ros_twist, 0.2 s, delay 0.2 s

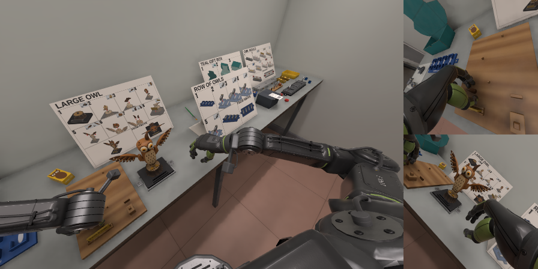R 431 -152 103, 24 21 -95, 73 61 32, 20, tips 15 29 125, 24 65 125, 6 65 125, -10 40 66, -22 39 59. L 370 230 29, 0 0 -100, -56 -83 0, 26, tips 15 -26 124, 23 -68 125, 7 -68 125, -10 -40 66, -22 -39 59. Base. Camera 99 -32 550, 68 -27 -68, -37 -93 0

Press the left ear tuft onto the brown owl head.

right_twist: {linear: {x: 0.000, y: 0.000, z: 0.000}, angular: {x: 0.00, y: 0.00, z: 0.00}}
right_gripper: {position: 0.020}
right_thumb: {thumb_x: 0.000, thumb_y: 0.000, thumb_z: 0.000}
right_index: {index_x: 0.000, index_y: 0.000, index_z: 0.000}
right_middle: {middle_x: 0.000, middle_y: 0.000, middle_z: 0.000}
right_ring: {ring_x: 0.000, ring_y: 0.000, ring_z: 0.000}
right_little: {little_x: 0.000, little_y: 0.000, little_z: 0.000}
left_twist: {linear: {x: 0.000, y: 0.000, z: 0.000}, angular: {x: 0.00, y: 0.00, z: 0.00}}
left_gripper: {position: 0.016}
left_thumb: {thumb_x: -0.001, thumb_y: -0.029, thumb_z: 0.000}
left_index: {index_x: 0.000, index_y: 0.023, index_z: 0.000}
left_middle: {middle_x: 0.000, middle_y: 0.022, middle_z: 0.000}
left_ring: {ring_x: 0.000, ring_y: 0.000, ring_z: 0.000}
left_little: {little_x: 0.000, little_y: 0.000, little_z: 0.000}
cmd_vel: {linear: {x: 0.000, y: 0.000}, angular: {z: 0.00}}
